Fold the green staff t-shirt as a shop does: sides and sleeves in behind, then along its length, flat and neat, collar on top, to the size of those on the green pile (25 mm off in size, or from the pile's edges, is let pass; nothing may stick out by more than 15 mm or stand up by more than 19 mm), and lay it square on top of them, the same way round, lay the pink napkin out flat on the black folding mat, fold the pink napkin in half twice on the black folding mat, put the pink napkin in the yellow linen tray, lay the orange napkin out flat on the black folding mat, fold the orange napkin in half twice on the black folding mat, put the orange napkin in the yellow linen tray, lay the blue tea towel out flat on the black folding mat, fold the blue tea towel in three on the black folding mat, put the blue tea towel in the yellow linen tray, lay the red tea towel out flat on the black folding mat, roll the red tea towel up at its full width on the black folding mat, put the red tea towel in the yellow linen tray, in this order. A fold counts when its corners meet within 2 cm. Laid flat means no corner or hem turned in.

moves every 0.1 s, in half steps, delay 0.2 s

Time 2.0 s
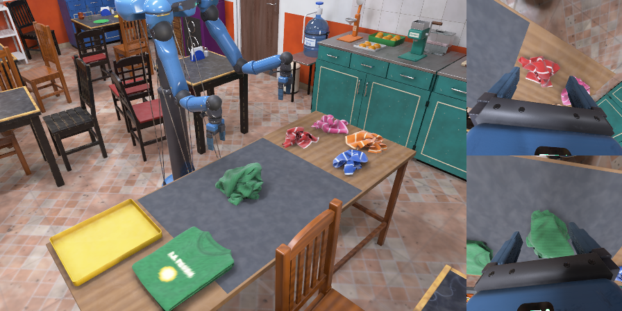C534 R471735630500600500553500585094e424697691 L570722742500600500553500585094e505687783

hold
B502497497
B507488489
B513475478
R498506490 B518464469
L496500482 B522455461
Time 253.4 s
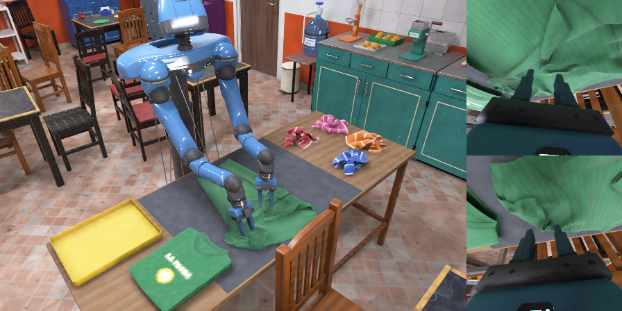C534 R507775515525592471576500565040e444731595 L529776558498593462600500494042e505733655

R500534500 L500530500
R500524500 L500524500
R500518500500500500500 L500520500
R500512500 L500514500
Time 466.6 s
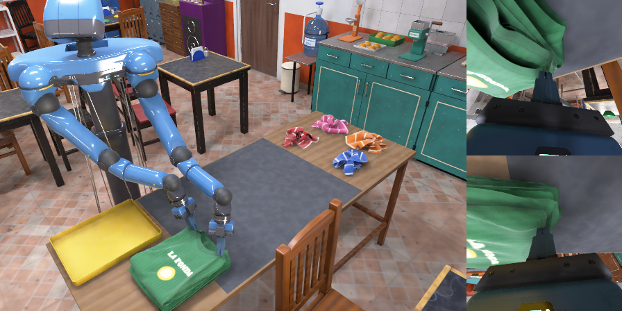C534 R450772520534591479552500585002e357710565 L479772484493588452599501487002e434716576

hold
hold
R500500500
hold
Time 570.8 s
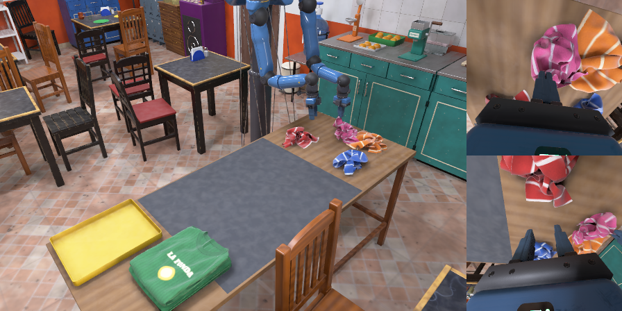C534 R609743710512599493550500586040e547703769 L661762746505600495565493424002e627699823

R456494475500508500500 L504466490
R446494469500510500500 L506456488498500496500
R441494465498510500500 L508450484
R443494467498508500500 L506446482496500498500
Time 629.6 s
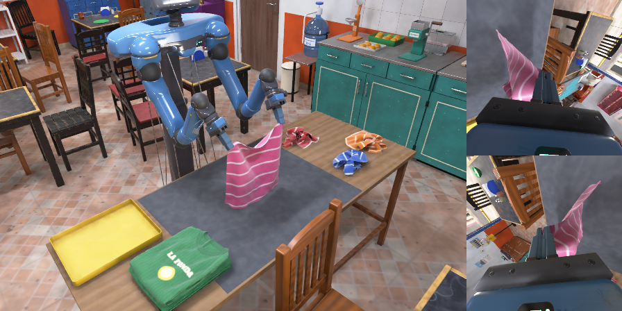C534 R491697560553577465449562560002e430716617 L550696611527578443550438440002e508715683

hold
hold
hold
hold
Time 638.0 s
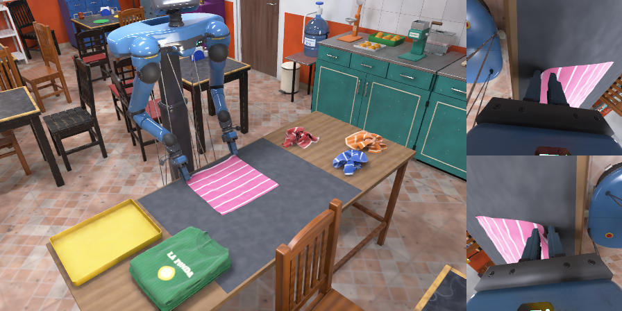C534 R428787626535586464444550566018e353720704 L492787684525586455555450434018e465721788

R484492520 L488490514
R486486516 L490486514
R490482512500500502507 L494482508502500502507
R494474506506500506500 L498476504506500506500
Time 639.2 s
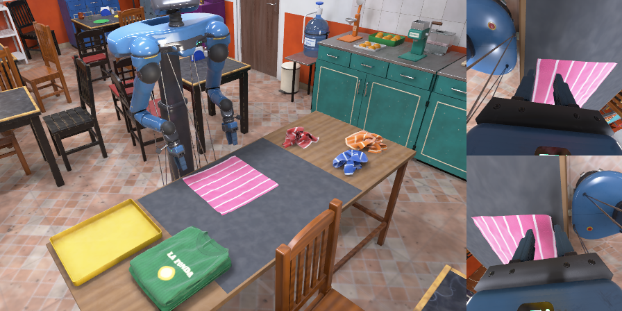C534 R423772631524595478439532572040e355722703 L490771688513594469561468427040e458724782

hold
R500512500508502508504 L498512496510500504504
R502526502514504514500 L498526490520500506500
R506538502516506516500 L500540482524502508500
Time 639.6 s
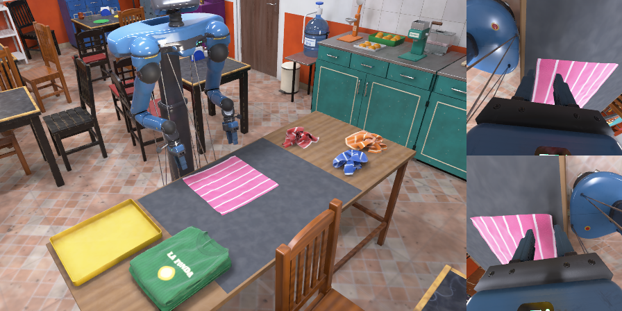C534 R423771631523595478439531573040e356722702 L491770688513595470561469427040e457724781

R506548504516508516500 L500550480524502508500
R506548506516508516500 L500550484524502508500
R504544506516506516500 L500544492522502506500
R502536504 L500534498514500504500
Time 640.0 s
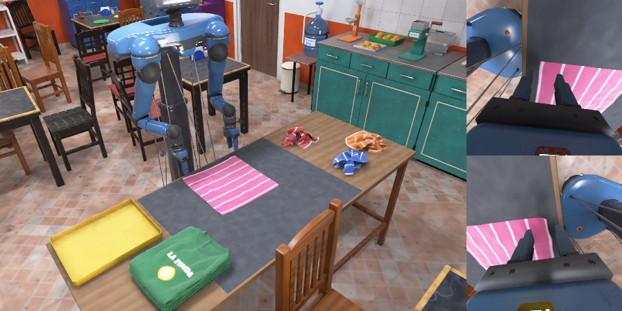C534 R424779632511599489440516578044e360728694 L490779685507599486562484423044e462731769

R500528502504500502500 L500528502
R498524502 L500524502
R500520500500500500500 L500520500
R500514500 L500516500
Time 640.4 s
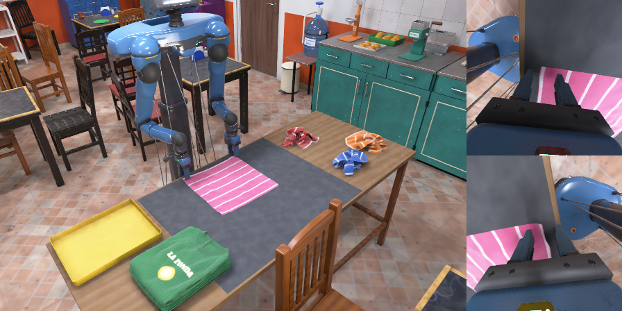C534 R424788632503600496441505580044e364731689 L491787684504600497562495421044e465734762

R502510498 L500510500
L500504500
hold
R500504500498500500493 L500502498500500500494
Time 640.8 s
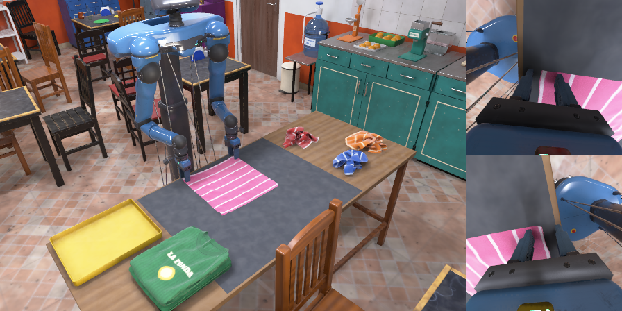C534 R424791633503600496441505581045e364731689 L490791684504600497562495421044e465734762

hold
R502504500500500498500
L500502500498500500504
hold
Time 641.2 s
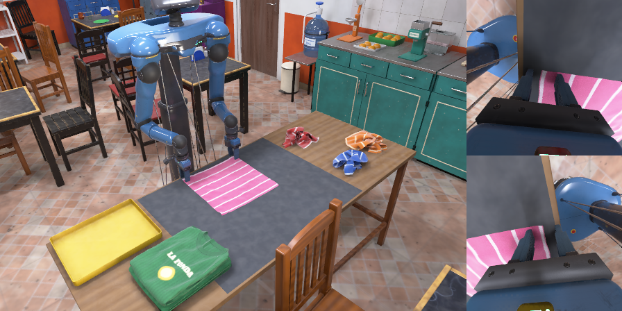C534 R424791633502600497441504580039e364731689 L490791684503600497562495421044e465734762

hold
R504504494498500498493 L502502498500500498493
hold
L502502498500500500500
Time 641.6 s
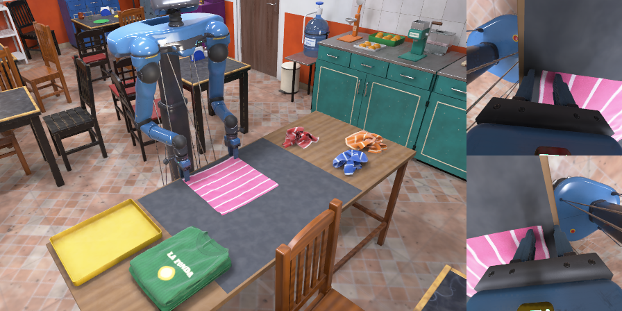C534 R424791633502600497441504580039e364731689 L490791684503600496562495421038e464734762

L502502496500500500504
hold
hold
R504502494498500498493 L502502496500500498493
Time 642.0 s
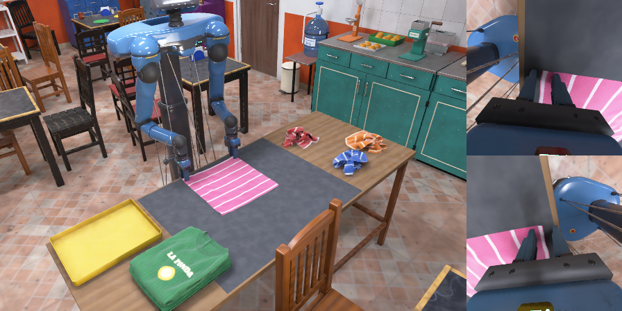C534 R424791633502600497441504580032e364731689 L490791684503600497561495421032e465734762

hold
hold
hold
hold
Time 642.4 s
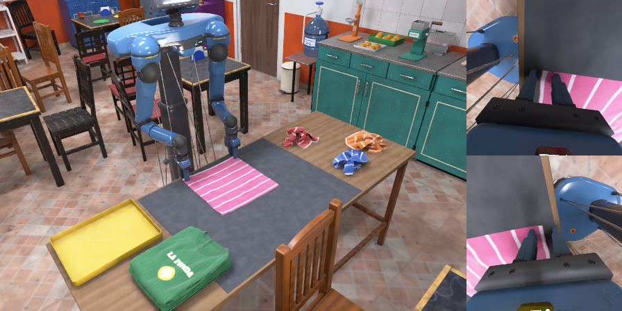C534 R424791633503600497441504581032e364731689 L490791684504600497561496421033e465734762

hold
hold
hold
R502502498498500500493 L502502496498500500494
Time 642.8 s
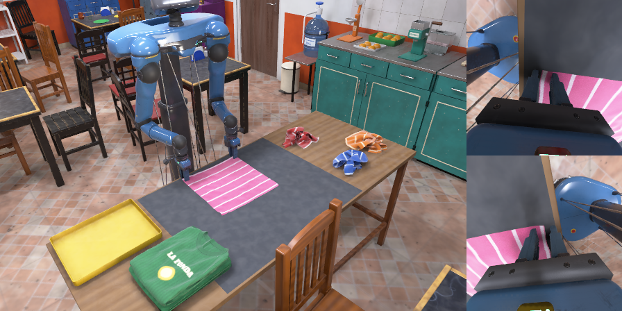C534 R424791633503600497441505581026e364731689 L490791684504600497561495421026e465734762

hold
L502500498500498500497
R502502498500500498493 L502500498500498500490
hold
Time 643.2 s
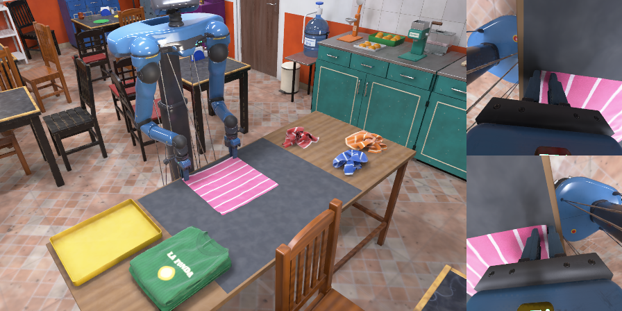C534 R424791633503600496441505581019e364731689 L490791684503600497561495421017e465734762

R500502500 L500502500
hold
hold
R500502500500500500495 L500502500500500500497
hold
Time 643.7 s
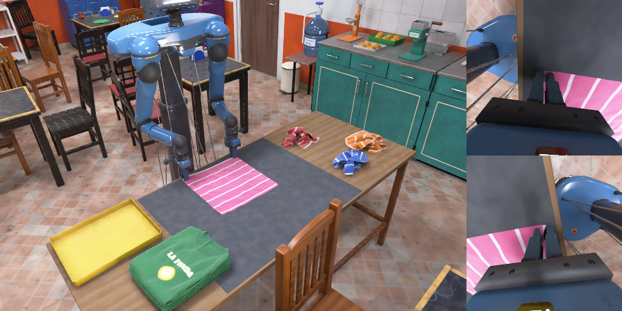C534 R425791632504600496441506581012e364731689 L490791684503600497562495422010e465734762

R498504502500500500504 L500502500500500500503
hold
hold
R500504500502500502495 L500502500500500500495
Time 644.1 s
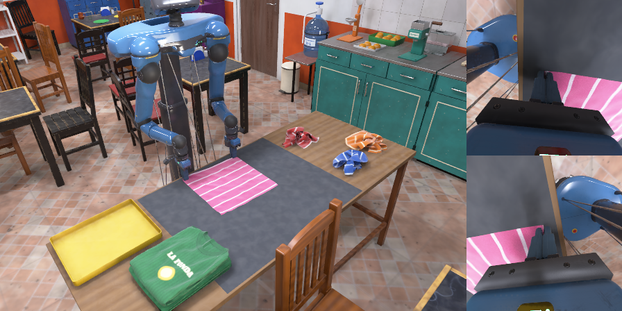C534 R425791632504600495441506581005e364731689 L490791684503600496562495422005e465734762

R500502500
hold
hold
hold
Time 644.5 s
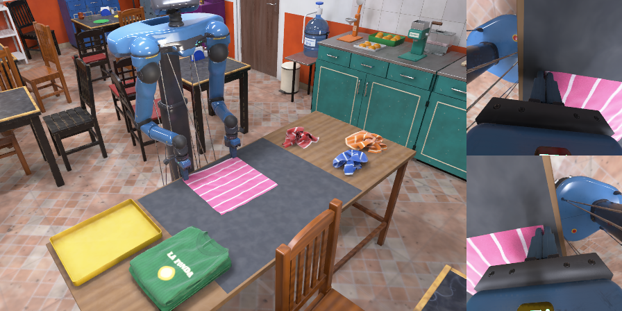C534 R425791632503600496441505581002e364731689 L490791684503600496562495422006e465734762

hold
hold
hold
hold
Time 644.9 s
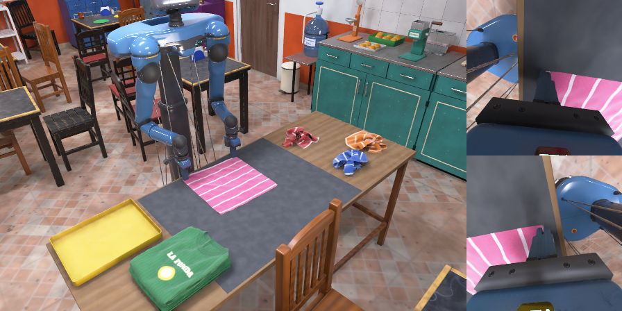C534 R425791632503600496441505581002e364731689 L490791684503600496562495422000e465734762

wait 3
L500498500502500500514
L500492500504500502509
L500490500506500504500
L500490500506500504520
L500492498
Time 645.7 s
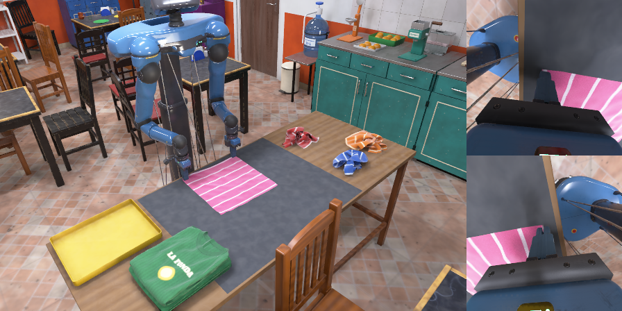C534 R425791632503600496441505581002e364731689 L490790684502600498562497422000e465734761

L502496496500500502518
L504498496
L504498496500500500516
L502498496
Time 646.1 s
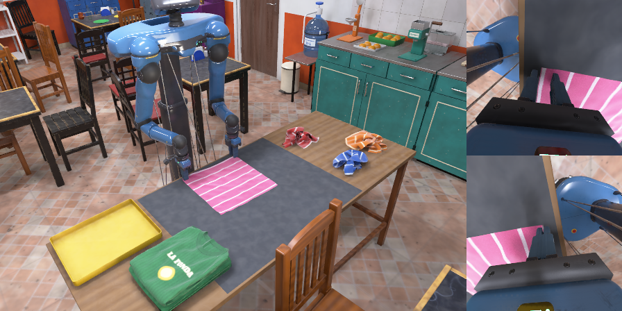C534 R425791632503600496441505581002e364731689 L491788683500600500562500421032e465735759

L502500496
L502504498
L502506500
L502510500
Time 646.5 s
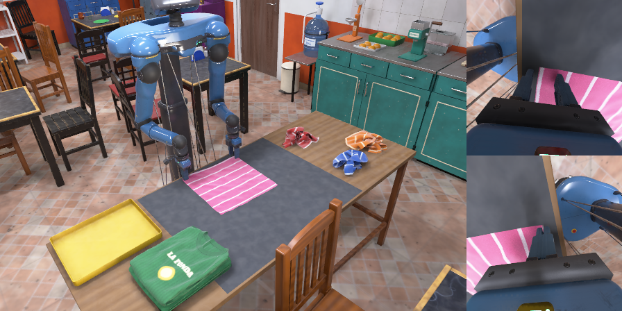C534 R425791632503600496441505581002e364731689 L491788683500600500562500421044e465735758

L500512500
L500510500
L500508500
hold
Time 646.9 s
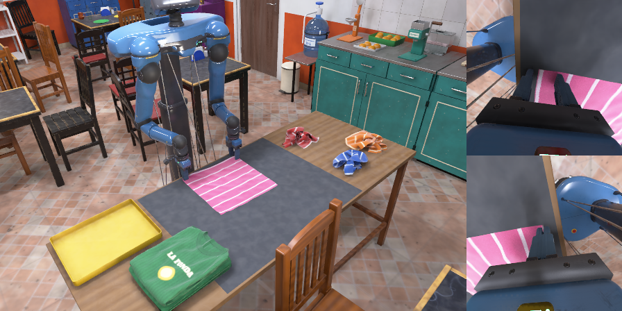C534 R425791632503600496441505581002e364731689 L491791683500600500562500421044e465735758

hold
L500504500502500500494
hold
hold
L500506500500500502504
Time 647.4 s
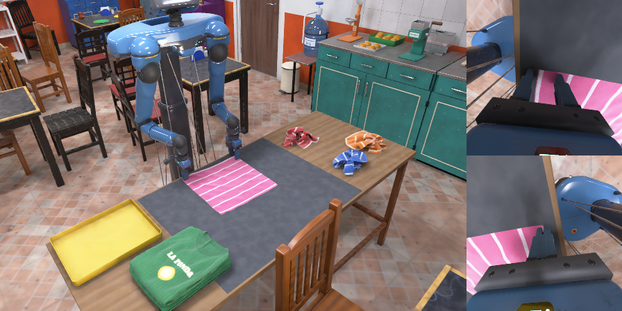C534 R425791632503600496441505581002e364731689 L491791683501600500562499421044e465735758

hold
hold
L500504500502500500500
L498504502502500500514
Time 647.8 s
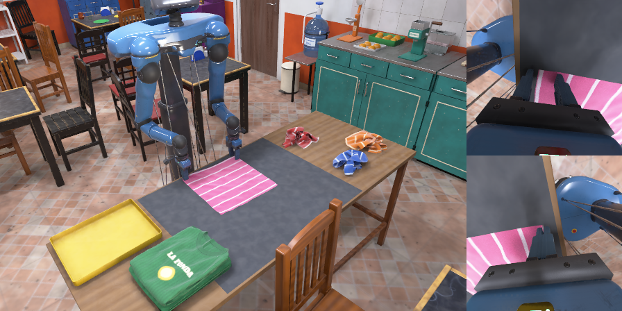C534 R425791632503600496441505581002e364731689 L491791683500600499562499422044e465735758

L498504502502500500494
hold
hold
L500504502502500502504
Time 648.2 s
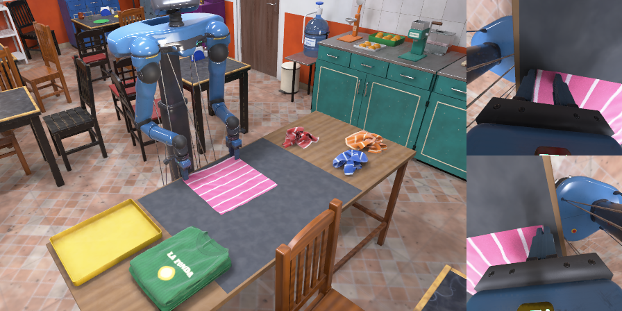C534 R425791632503600496441505581002e364731689 L491791683501600500562499422038e465735758

L500504500502500502490
hold
hold
hold
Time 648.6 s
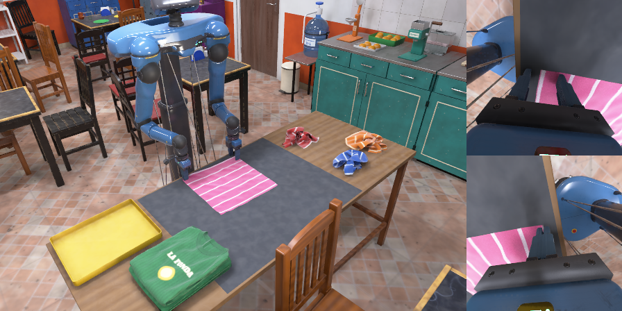C534 R425791632503600496441505581002e364731689 L491791683501600500562500421047e465735758

L500506502500500500490
L500506502500500500490
L500504502502500500490
hold
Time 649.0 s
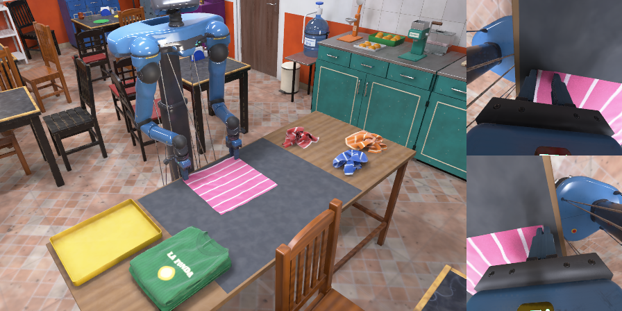C534 R425791632503600496441505581002e364731689 L491791682501600500562499421032e465735758

hold
hold
L500506502502500502495
hold
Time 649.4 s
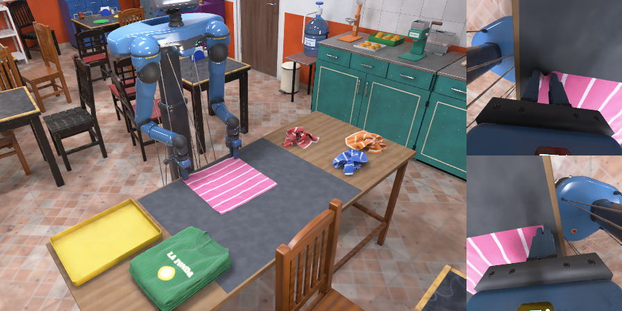C534 R425791632503600496441505581002e364731689 L491791682501600500562499421023e465735758

hold
hold
L498506502500500500492
hold
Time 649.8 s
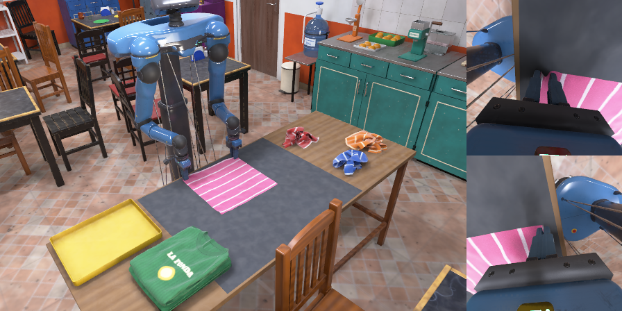C534 R425791632503600496441505581002e364731689 L491791682500600500562500421019e465735758

hold
hold
L500506502502500500496
hold
L500506502502500500503
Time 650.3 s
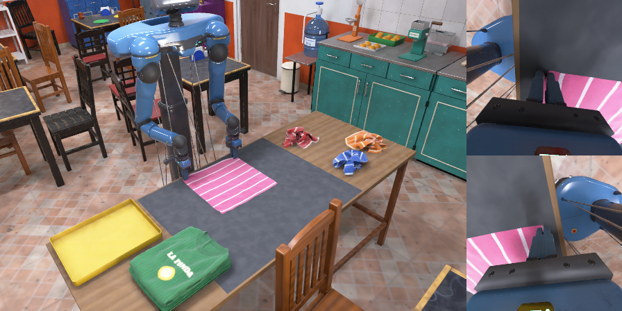C534 R425791632503600496441505581002e364731689 L491791682501600500562499421011e465735758

hold
L500506502500500500495
hold
hold
hold
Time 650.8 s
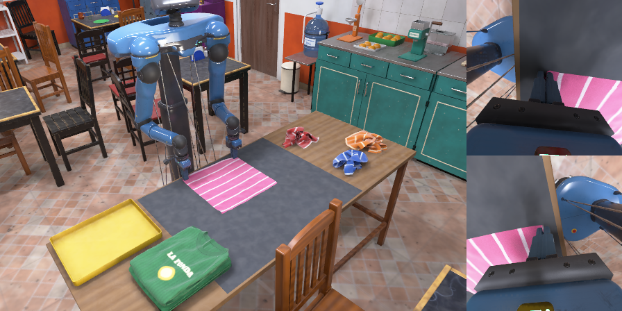C534 R425791632503600496441505581002e364731689 L491791682501600500562499421006e465735758

hold
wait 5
L500504502502500500514
L498502502502500500509
L498498502
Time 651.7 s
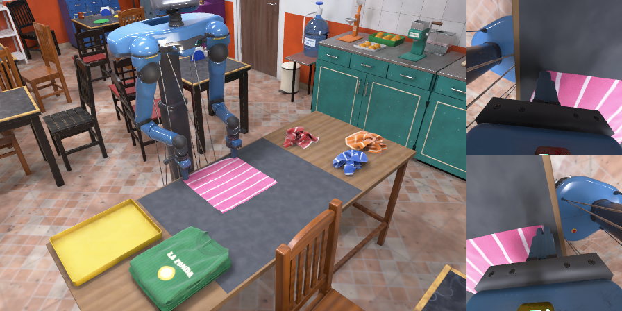C534 R425791632503600496441505581002e364731689 L491791683501600500562499421000e465735758

L500496502500500500515
L500494504
L498494504500500500522
L496494502
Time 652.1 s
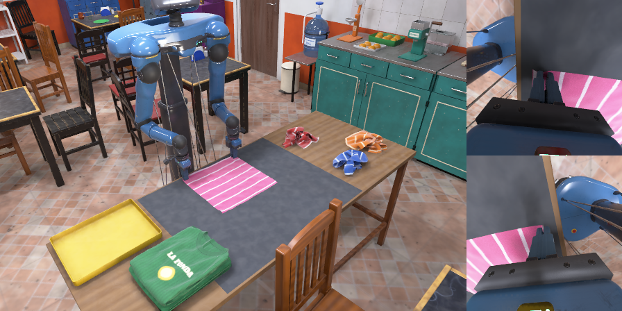C534 R425791632503600496441505581002e364731689 L491790683501600500562500421008e465735758

L496492502500500500521
L496482502
L496474502500500500507
L498472502
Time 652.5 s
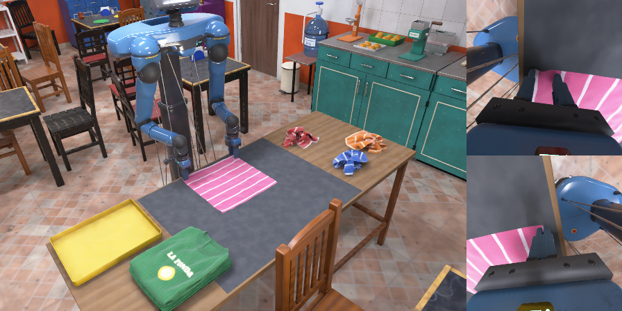C534 R425791632503600496441505581002e364731689 L491789684501600500562500421037e465735759

L498476502
L498486502
L500496500
hold
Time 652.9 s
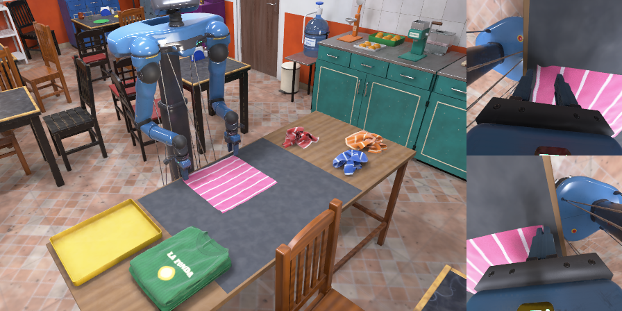C534 R425791632503600496441505581002e364731689 L490783684501600500562499421044e465735760

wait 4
L500500498
hold
hold
hold
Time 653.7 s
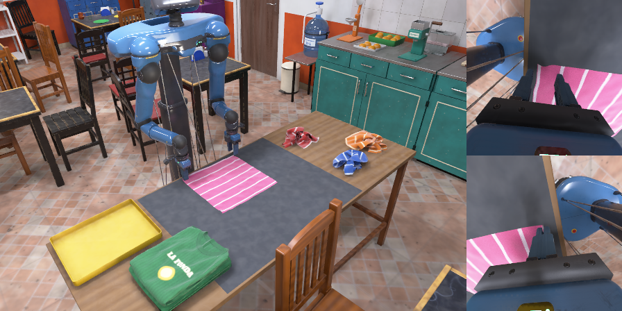C534 R425791632503600496441505581002e364731689 L490783684501600500562500421044e465735759

L498516510498498498503
L494530518
L496528514498498498500
L498522504498498498495
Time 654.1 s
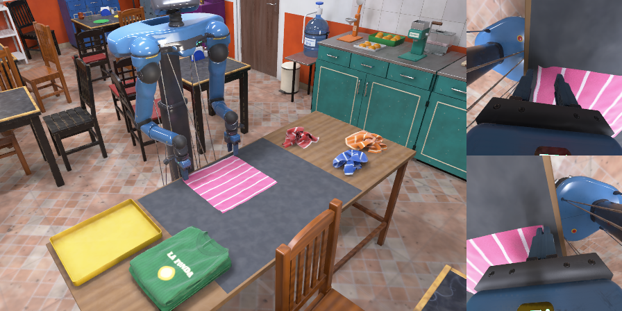C534 R425791632503600496441505581002e364731689 L490785685501600499562499422044e465735761

L500518500
L500516500
L502510500
L502506500
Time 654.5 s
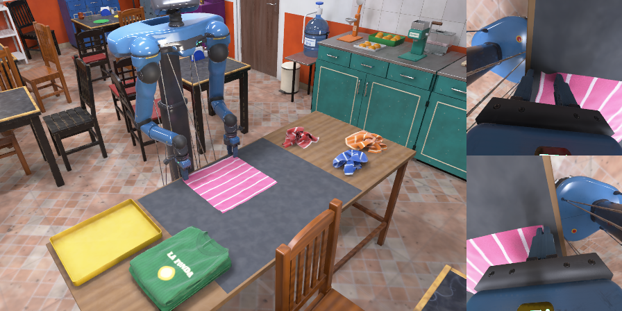C534 R425791632503600496441505581002e364731689 L489790687502600498563497423042e464733764

hold
hold
L500502500500500500494
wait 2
L500502500500500500504
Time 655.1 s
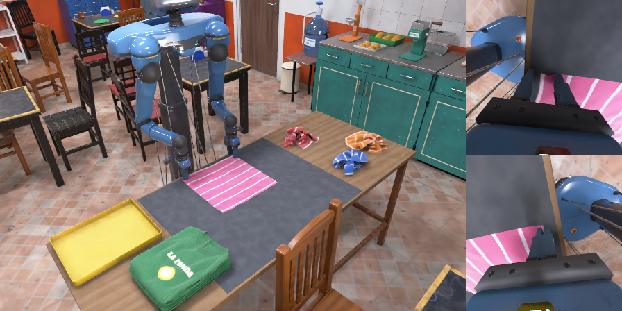C534 R425791632503600496441505581002e364731689 L489791686502600498563497422042e464733764

hold
hold
L500502500500500500494
hold
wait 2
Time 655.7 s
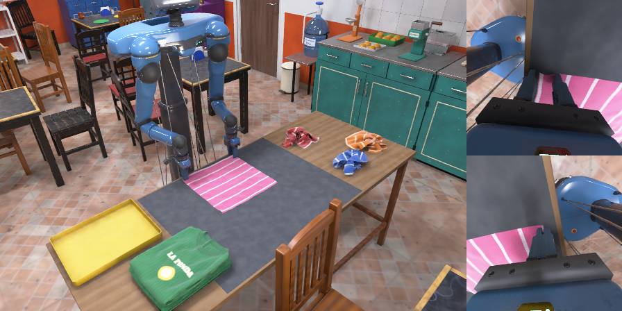C534 R425791632503600496441505581002e364731689 L489791686502600498563497422036e464733764

hold
hold
L500502500502500500492
hold
hold
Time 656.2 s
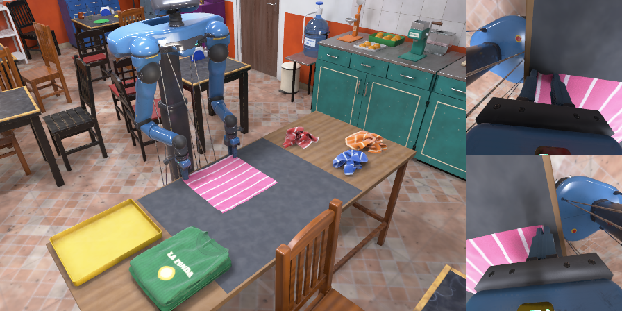C534 R425791632503600496441505581002e364731689 L489791686502600498563497422024e464733764

hold
L500502502500500500494
hold
hold
L498502500502500500493
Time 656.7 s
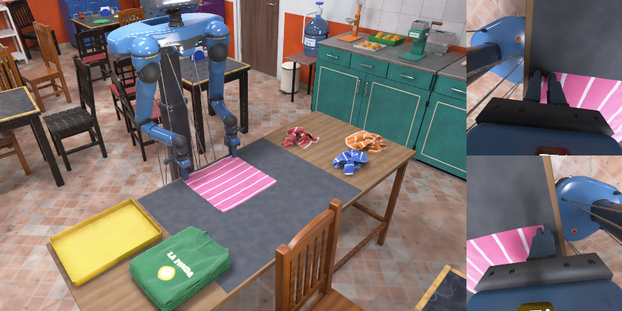C534 R425791632503600496441505581002e364731689 L489791686502600498563497422017e464733764

hold
hold
hold
L500502500500500502497
